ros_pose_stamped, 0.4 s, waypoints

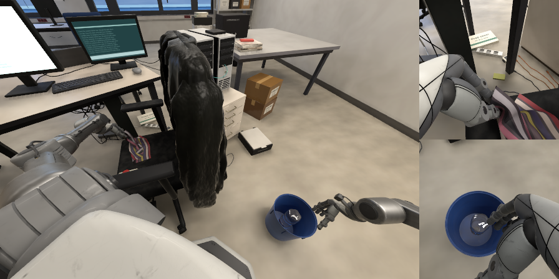R 540 -272 477, -44 27 -86, 88 -7 -47, 91, tips 10 -3 134, 25 105 136, 7 105 136, -11 105 132. L 391 877 526, 33 -37 -87, -52 -84 16, 0, tips 17 -41 135, 25 -55 136, 6 -54 136, -11 -52 132. Camera 122 44 1178, 59 37 -72, 53 -85 0
right_pose: {position: {x: 0.5399, y: -0.2719, z: 0.4775}, orientation: {x: -0.728, y: -0.632, z: 0.081, w: 0.253}}
right_gripper: {position: 0.0910}
right_thumb: {thumb_x: 0.0099, thumb_y: -0.0025, thumb_z: 0.1340}
right_index: {index_x: 0.0249, index_y: 0.1048, index_z: 0.1356}
right_middle: {middle_x: 0.0067, middle_y: 0.1046, middle_z: 0.1356}
right_ring: {ring_x: -0.0113, ring_y: 0.1050, ring_z: 0.1315}
left_pose: {position: {x: 0.3911, y: 0.8772, z: 0.5259}, orientation: {x: 0.935, y: -0.247, z: 0.213, w: 0.140}}
left_gripper: {position: 0.0000}
left_thumb: {thumb_x: 0.0169, thumb_y: -0.0414, thumb_z: 0.1352}
left_index: {index_x: 0.0255, index_y: -0.0549, index_z: 0.1360}
left_middle: {middle_x: 0.0057, middle_y: -0.0539, middle_z: 0.1358}
left_ring: {ring_x: -0.0113, ring_y: -0.0515, ring_z: 0.1316}

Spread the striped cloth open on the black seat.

right_pose: {position: {x: 0.5399, y: -0.2718, z: 0.4775}, orientation: {x: -0.728, y: -0.632, z: 0.081, w: 0.253}}
right_gripper: {position: 0.0914}
right_thumb: {thumb_x: 0.0095, thumb_y: -0.0025, thumb_z: 0.1340}
right_index: {index_x: 0.0253, index_y: 0.1050, index_z: 0.1356}
right_middle: {middle_x: 0.0067, middle_y: 0.1045, middle_z: 0.1356}
right_ring: {ring_x: -0.0113, ring_y: 0.1047, ring_z: 0.1314}
left_pose: {position: {x: 0.3929, y: 0.8744, z: 0.5253}, orientation: {x: 0.925, y: -0.303, z: 0.186, w: 0.130}}
left_thumb: {thumb_x: 0.0195, thumb_y: -0.0630, thumb_z: 0.1276}
left_index: {index_x: 0.0224, index_y: -0.0424, index_z: 0.1311}
left_middle: {middle_x: 0.0060, middle_y: -0.0474, middle_z: 0.1329}
left_ring: {ring_x: -0.0113, ring_y: -0.0523, ring_z: 0.1316}
